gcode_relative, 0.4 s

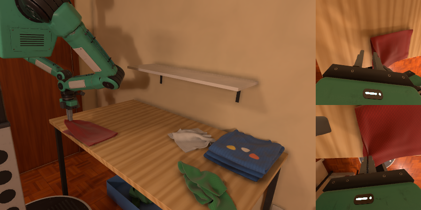R 276 129 82, 0 -1 -100, 15 -99 1, 3. L 367 213 121, 18 -32 -93, -20 -94 28, 28. Base. Camera -230 -1058 584, 70 64 -32, 69 -72 4

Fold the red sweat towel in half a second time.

T1 G91 G1 X-3.1 Y6.4 Z23.3 A-3.8 B-0.5 C0.0 S3.3
